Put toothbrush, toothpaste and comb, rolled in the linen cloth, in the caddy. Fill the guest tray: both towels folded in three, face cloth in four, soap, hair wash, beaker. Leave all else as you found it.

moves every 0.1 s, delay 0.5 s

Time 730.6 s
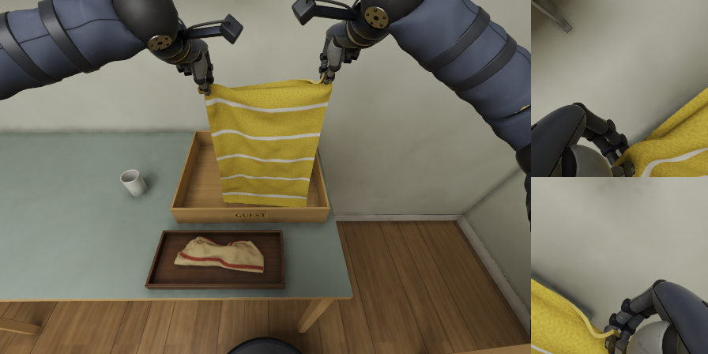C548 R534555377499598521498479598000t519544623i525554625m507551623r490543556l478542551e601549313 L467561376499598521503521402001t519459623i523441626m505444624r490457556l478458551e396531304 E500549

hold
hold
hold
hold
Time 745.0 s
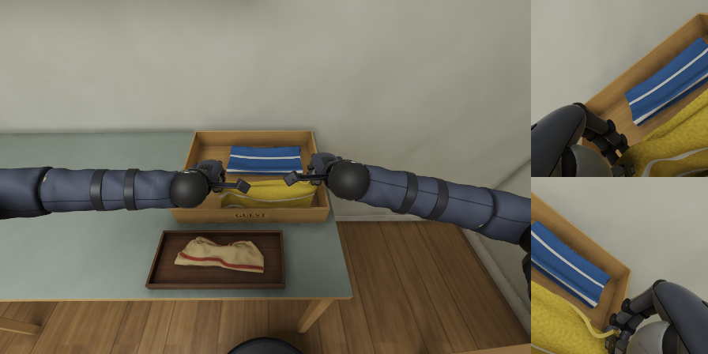C548 R535621360500598521498479598000t519544623i525554625m507551623r490543556l478542551e612578299 L467628359499598521503521402001t519459623i523441626m505444624r490457556l478458551e393565302 E500549

R500512515e494501505 L499513514
R500511515 L499511515
R500509514 L499509515
R500508512 L499508513
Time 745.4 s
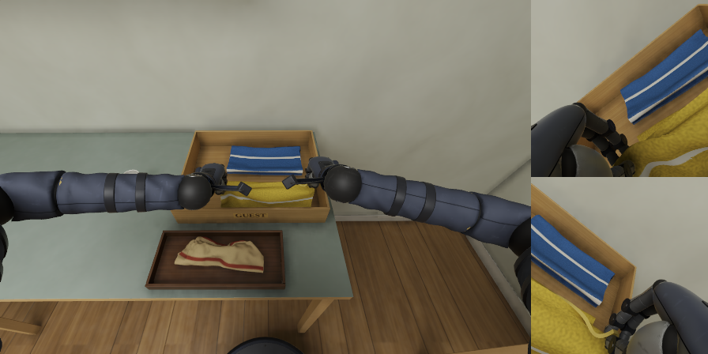C548 R535627364500598521498479598000t519544623i525554625m507551623r490543556l478542551e610581299 L467635363499598521503521402001t519459623i523441626m505444624r490457556l478458551e395568303 E500549

R500505510 L500506509
R500503507 L500503506
hold
hold
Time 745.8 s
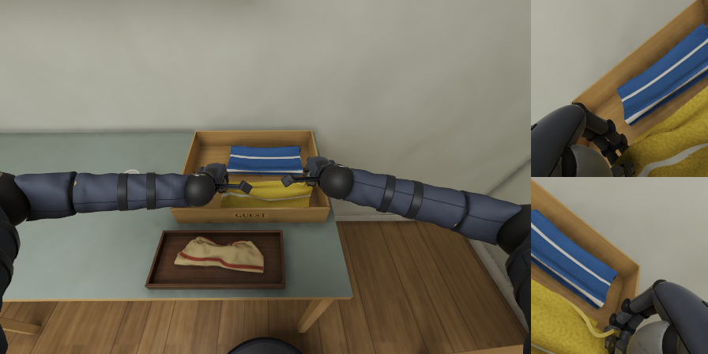C548 R534633370500598521498479598000t519544623i525554625m507551623r490543556l478542551e607582301 L467640369499598521503521402001t519459623i523441626m505444624r490457556l478458551e398570304 E500549

hold
hold
hold
hold
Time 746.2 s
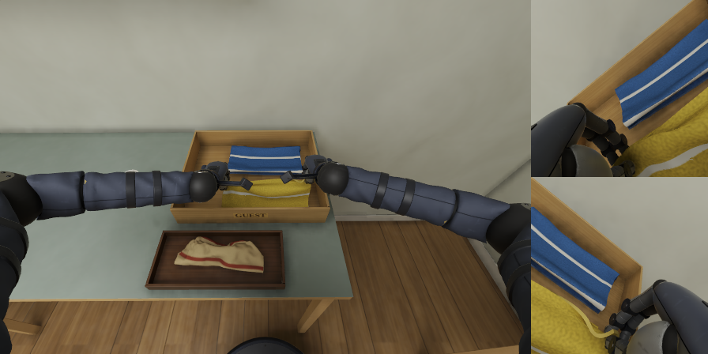C548 R534635374500598521498479598000t519544623i525554625m507551623r490543556l478542551e606583302 L467642373499598521503521402001t519459623i523441626m505444624r490457556l478458551e399571305 E500549

hold
R500501501499500500500 L500501501
R500502503 L500502502
R500504505498500500500 L500503503
R500506507497500500500 L500504504
R500507509496500500500 L500505506
R500508510496500500500 L500506507e505500503
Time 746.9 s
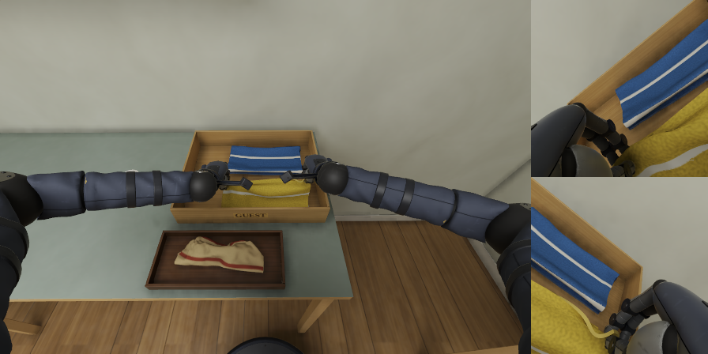C548 R534635374500598520498480598000t519544623i525554625m507551623r490543556l478542551e606583302 L467642373499598521503521402001t519459623i523441626m505444624r490457556l478458551e399571305 E500549

R500509510496500500500 L500507506
R500510510496500500500 L500507505
R500509510496500500500 L500508505
R500508510496500500500 L500507505
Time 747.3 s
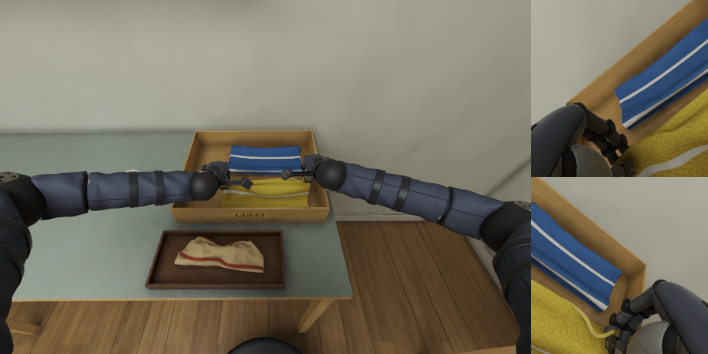C548 R534638377500599516498484599000t519544623i525554625m507551623r490543556l478542551e604583304 L467644375499598521503521402001t519459623i523441626m505444624r490457556l478458551e400572306 E500549

R500508510496500500500 L500507505
R500509510496500500500 L500506506
R501509510495500500500 L500507506
R500509510495500500500 L500507506
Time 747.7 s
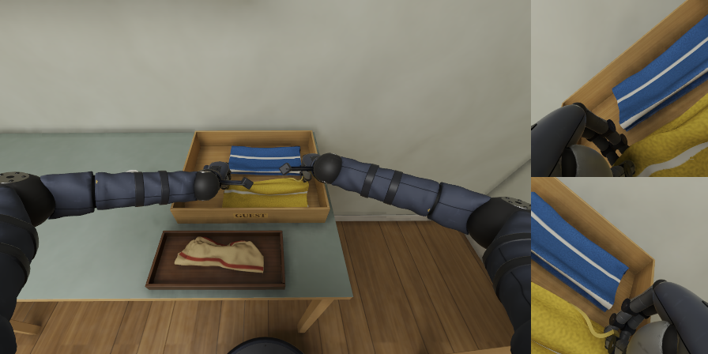C548 R534642381500600510498490600000t519544623i525554625m507551623r490543556l478542551e600583306 L467647378499598521503521402001t519459623i523441626m505444624r490457556l478458551e402573307 E500549

R500509510496500500500 L500507505
R500510509496500500500 L500507505
R500510509495500500500 L500507505
R499510509495500500500 L500507505
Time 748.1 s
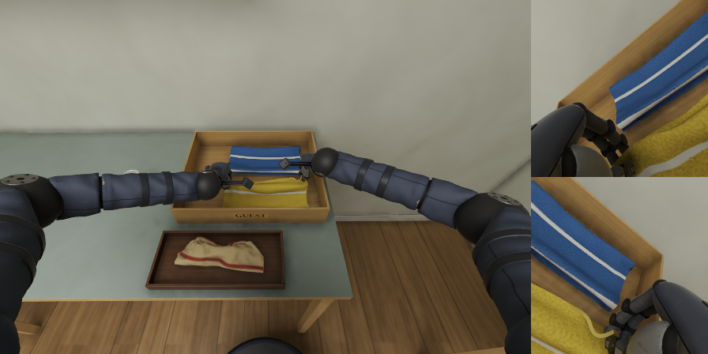C548 R534646385500600503498497600000t519544623i525554625m507551623r490543556l478542551e596583308 L467650380499598521503521402001t519459623i523441626m505444624r490457556l478458551e404575307 E500549

R499508508496500500500e488497507 L500506504
R499506506497500500500 L500505504
R499504505498500500500 L499503503
R500504503498501500500 L500502501
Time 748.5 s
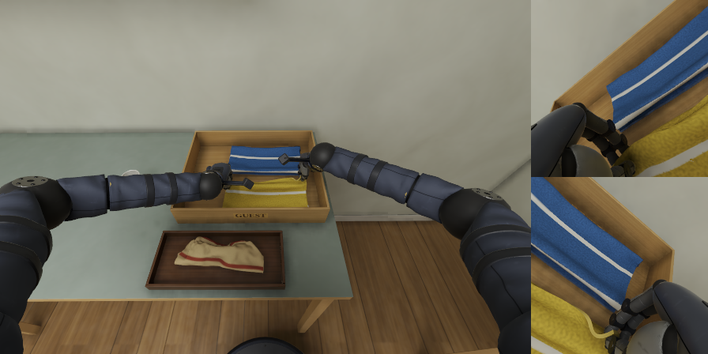C548 R534650389500600495498505600000t519544623i525554625m507551623r490543556l478542551e590584311 L467654383499598521503521402001t519459623i523441626m505444624r490457556l478458551e406577308 E500549

L500501500
hold
hold
R501500502t499518492i496489496m499493497r500500501 L500500501t499482493i498513496m501508496l500501500
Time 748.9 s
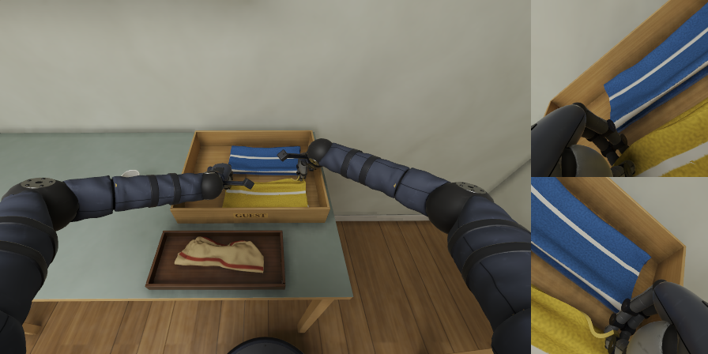C548 R533653392500600490498510600000t519544623i525554625m507551623r490543556l478542551e586583313 L467656385499598521503521402001t519459623i523441626m505444624r490457556l478458551e408578308 E500549

R500501505t498508497i498495498m499499499r500499504l500500502 L499501503t498493497i499506497m501503498r500502503l501502502e502497502
R499501506t497493500i499504499m499507501r500498508l501499504 L499501504t496504501i500500499m501496500r500502507l501502506
R500501505t497492501i500503500m500507502r500499506l501498505 L499500504t496509502i501497500m500494501r500502508l501502507
R500500505t496484502i500509500m500514502 L500500503t495514502i501493500m500491501
R500500505t498489501i500506500m500507501r500500502 L501500503i501494500m500494501r500501503
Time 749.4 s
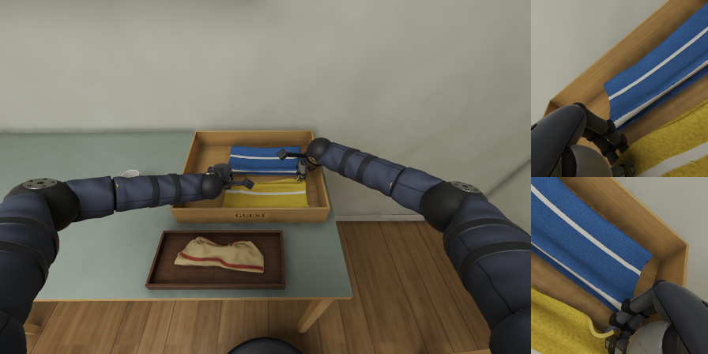C548 R533654393500599489499511599000t519544623i525555625m507551623r490543556l478542551e584583314 L467656385499598521503521402001t519459623i523441626m505444624r490457556l478458551e408578308 E500549

R500500505t499490500i500509500m500509500r500500502l500500502 L501500503t499509500i500493500m500493500r500500502l500500502
R501501505t500498500i500503500m500502500 L501500503t500502500i500498500m500498500
R500501506t501494500i500507500m500507500r500500502l500500502 L501500503t501505500i500494500m500494500
R500500506r500499501 L500500503
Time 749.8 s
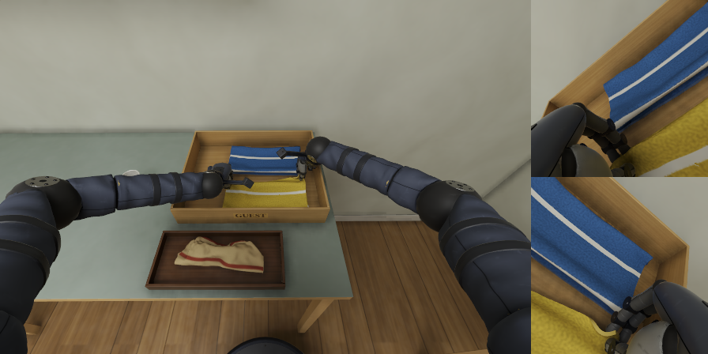C548 R533654395500599489499511599005t516538623i524558625m506557625r490541563l479540556e582583314 L466657386499598521503521402011t516465624i524440625m506439625r490459564l479461557e409578309 E500549

L499500502
Rt500498500l501499501
hold
R500500500
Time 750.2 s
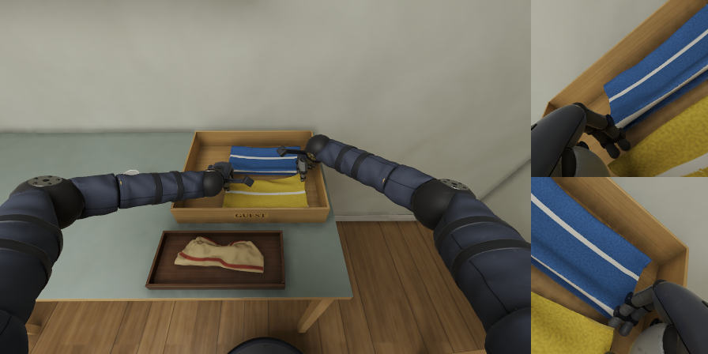C548 R533655397500599489499511599025t514527624i524567625m506567625r490541565l478540558e579583315 L467657388499598521503521402027t514475625i524433625m506432625r490460566l478461560e410578309 E500549

hold
hold
R500499501 L500498501
R500496502 L500496501i500499500
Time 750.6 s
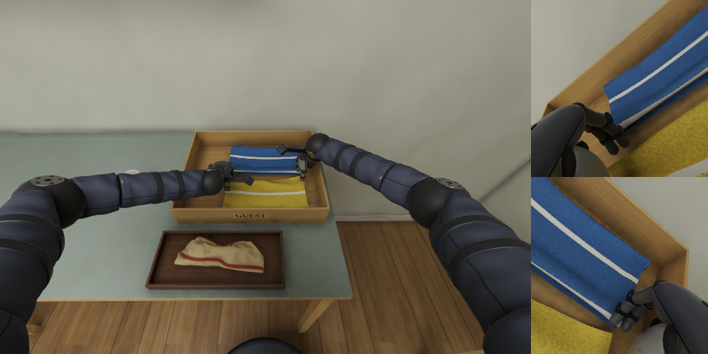C548 R533655399500599489499511599034t515522624i524571625m506572625r490540566l479539560e579583316 L466657388499598521503521402035t515478625i524428625m506428626r490460566l478461560e410578309 E500549

R500493503501500500500 L501493502
R500491504 L500491502t500501500m500499500
R500488504501500500500 L500488502
R500487503501500500500t500499500i500501500m500501500 L500486502
R500486502502500499500 L500485501
R500486500i500501500m500501500 L500485499t500501500i500499500m500499500e496489502
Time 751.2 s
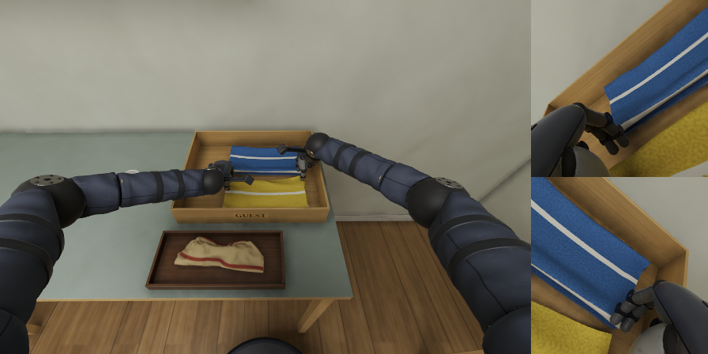C548 R533654399500599489499511599034t515522624i524571625m506572625r490540566l479539560e578583316 L466656389499598521503521402036t515479625i524428625m506428626r490460566l478461560e410577310 E500549

R501486499501500500500t500499500 L500484499499500500500
R501485497502499501500t500498500i500501500m500501500 L499484498t500501500
R501484492502500500500 L499483496498500500500t500501500
R502484487502500500500t500498500i500502500m500502500 L499482492497500500500t500502500i500499500m500499500
